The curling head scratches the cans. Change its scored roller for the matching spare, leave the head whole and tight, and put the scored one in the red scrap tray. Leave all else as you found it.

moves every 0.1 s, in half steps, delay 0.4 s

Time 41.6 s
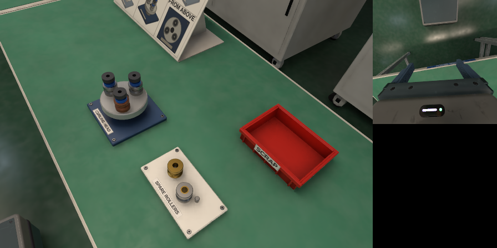C553 R416587297501600500451500587110e343485276

hold
B504500500
B514500500
B529500500
B542500500
B553500500
B559500500
B563500500
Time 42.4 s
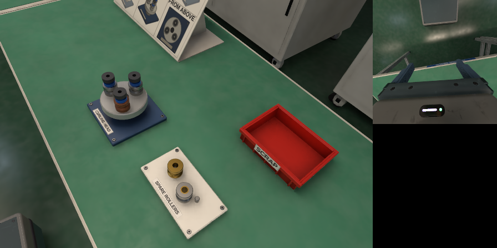C553 R421586300501600500451500587110e348485278

B562500500
B558500500
B549500500
B538500500
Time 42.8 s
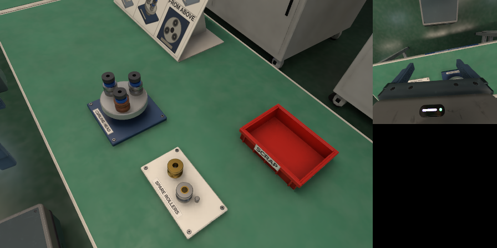C553 R442587312501600500451500587110e368485290

B525500500
B511500500
hold
hold
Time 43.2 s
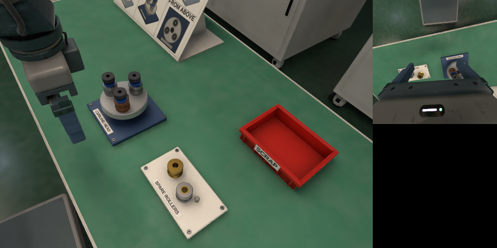C553 R461587322501600500451500587110e387485300

hold
hold
hold
hold
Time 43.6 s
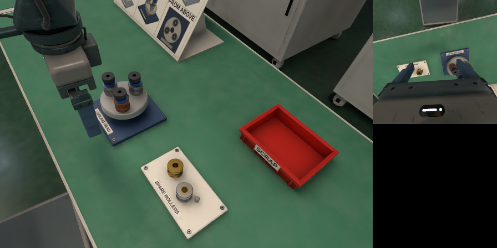C553 R462587323501600500451500587110e389485302

R507502519500500500486
R515504543500500500462
R524510567
R526516579500500500482
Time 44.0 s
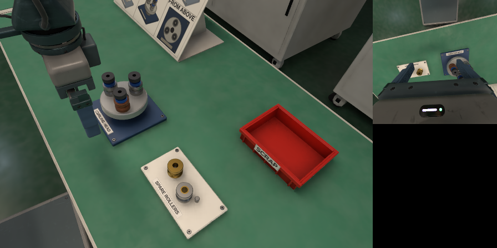C553 R463587323501600500451500587110e389485302

R524524579
R519532570500500500489
R515538557
R511544542
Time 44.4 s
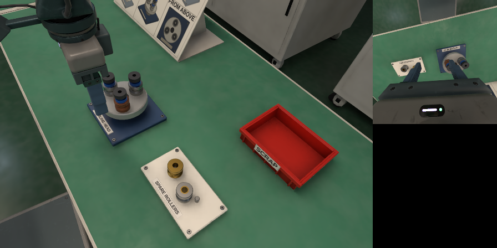C553 R467589336501600500451501587054e397486306

R508544528
R504538515
R501522506
R500508502502500500503
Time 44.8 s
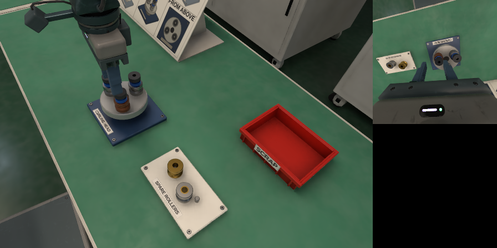C553 R470596348500600499451501587043e407489312

hold
R500498498500500500494
hold
hold
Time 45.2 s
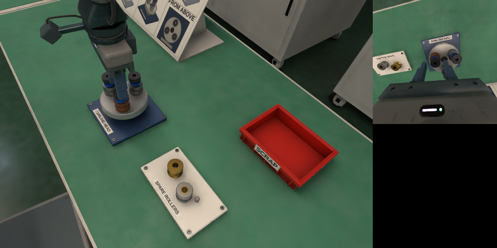C553 R471602350500600500451500587046e410491315

R500500500
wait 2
R500504500
R500508500500500500503
R502512502
R502512502500500500494
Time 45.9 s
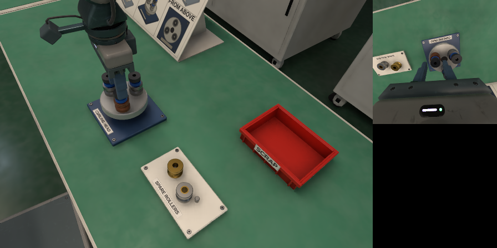C553 R471602350500600500451500587040e410491314

R502514502
R502516500
R502514502
R502510502500500498500
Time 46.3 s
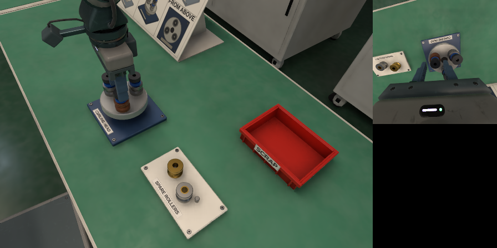C553 R471604350500600500451500587037e411492315

hold
R498502500500500500503
hold
R500500500500500500496
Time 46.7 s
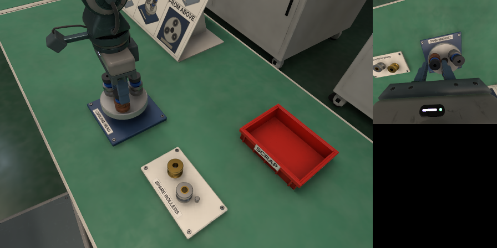C553 R471607351501600500451500587037e413492316

hold
hold
R500500498500500500495
hold
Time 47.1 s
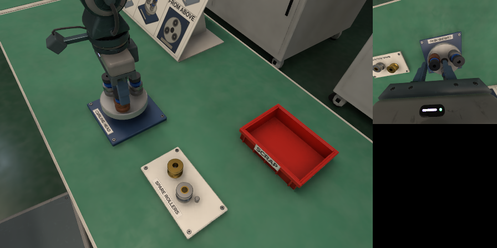C553 R471607351501600500451500587036e413492316

R500500500500500500495
hold
R500500500500500500495
hold
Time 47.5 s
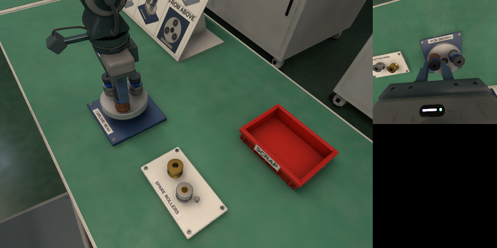C553 R471607351501600500451501587031e413492316

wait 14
R500500500500492500500
R500500500500480500500
R500500500500472500500
R500500500500468500500
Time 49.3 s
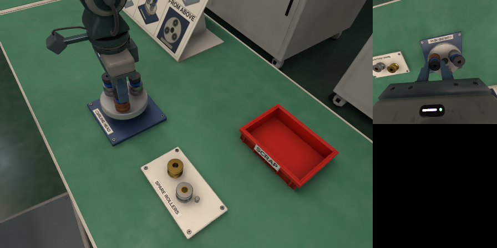C553 R471607351501600500451501587027e413492316

R500500500500468500500
R500500500500468500500
R500500500500468500500
R500500500500468500500
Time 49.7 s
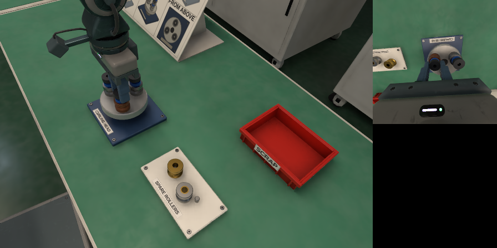C553 R471607351501600500437501577027e413492315

R500500500500468500500
R500500500500468500500
R500500498500468500500
R500500498500468500500
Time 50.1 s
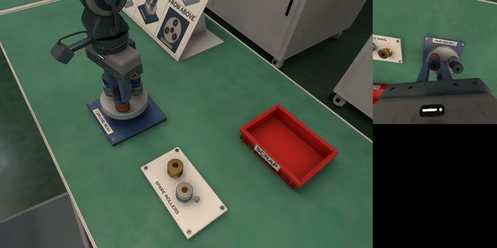C553 R471607351501600500420501560027e414492314

R500500498500468500500
R500500498500468500500
R500500500500470500500
R500500500500470500500
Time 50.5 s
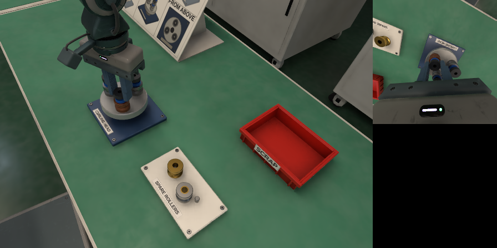C553 R471607351501600500408501540027e414492313

R500500500500468500500
R500500500500468500500
R500500500500476500500
R500500500500488500500
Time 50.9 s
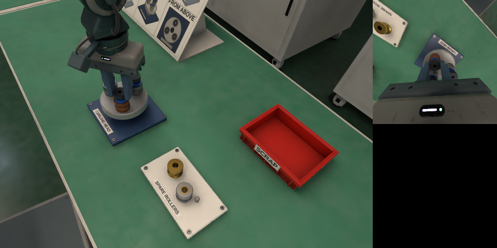C553 R471607351501600501402501518027e415492313

hold
hold
R500500500500494500500
R500500500500468500500
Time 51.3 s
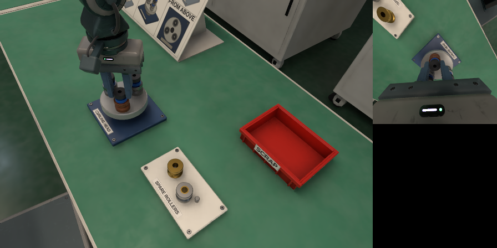C553 R471607351501600501400501501027e415492312

R500500500500438500500
R500500498500422500500
R500500498500420500500
R500500498500422500500
R500498498500420500500
